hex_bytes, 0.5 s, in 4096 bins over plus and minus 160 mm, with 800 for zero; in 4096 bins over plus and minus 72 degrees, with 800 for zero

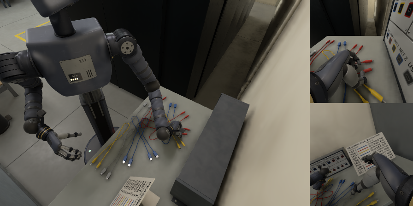R -331 737 353, 87 46 19, 30 -20 -93, 96, tips 15 -12 123, 21 106 124, 4 106 125, -13 107 122, -28 104 102. L 201 954 550, 55 84 -1, -13 8 -99, 11, tips 17 -28 106, 17 -65 108, 6 -43 75, -10 -40 66, -21 -39 60. Base. Camera 979, 2 77 64, 100 -3 0

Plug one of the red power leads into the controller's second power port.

8008008008008008000008008008008008008008008008008008008008008008007F881B96183E7FE825E1D800800800800800800800800800800800800800800800800800800
